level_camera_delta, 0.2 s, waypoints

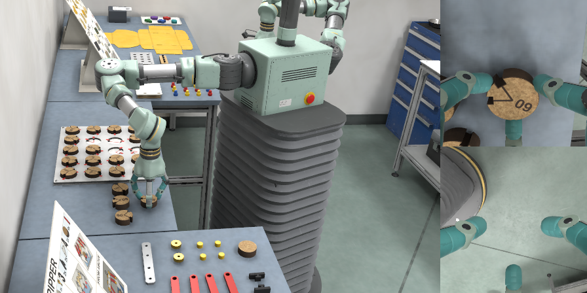R 244 753 2194, 0 100 0, 67 0 74, 59, tips 0 -38 147, 33 19 147, -33 19 146. L -143 910 1338, 0 100 0, 81 0 59, 45, tips 0 29 146, 27 -15 146, -27 -15 146. Base. Camera 932, 4 47 88, 100 -8 0

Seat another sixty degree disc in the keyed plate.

R500500500500500500501t500500500i499499500m501500500 L500488500500500500485t500487496i484510494m516510494 B500500500
